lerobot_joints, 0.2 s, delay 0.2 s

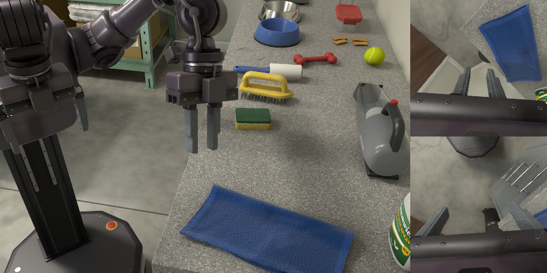R joints 147 10 -102 96 -84 55 173, 376 14 1111, 0 0 -100, 0 100 0, 110. L joints -33 140 55 88 -72 37 138, 566 218 1127, 33 -22 -92, 6 98 -21, 29. Torso joints 618. Camera 977 -53 1527, -65 44 -62, 55 83 1
{"right_j1.pos": 146.5, "right_j2.pos": 9.7, "right_j3.pos": -102.2, "right_j4.pos": 95.8, "right_j5.pos": -83.9, "right_j6.pos": 55.0, "right_j7.pos": 172.8, "right_grip.pos": 100, "left_j1.pos": -32.6, "left_j2.pos": 140.4, "left_j3.pos": 54.9, "left_j4.pos": 88.1, "left_j5.pos": -71.6, "left_j6.pos": 37.2, "left_j7.pos": 137.8, "left_grip.pos": 26, "t1.pos": 617.5}

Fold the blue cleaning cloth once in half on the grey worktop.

{"right_j1.pos": 146.5, "right_j2.pos": 9.7, "right_j3.pos": -102.2, "right_j4.pos": 95.8, "right_j5.pos": -83.9, "right_j6.pos": 55.0, "right_j7.pos": 172.8, "right_grip.pos": 100, "left_j1.pos": -32.5, "left_j2.pos": 140.4, "left_j3.pos": 54.7, "left_j4.pos": 87.6, "left_j5.pos": -71.2, "left_j6.pos": 37.3, "left_j7.pos": 137.0, "left_grip.pos": 26, "t1.pos": 617.5}
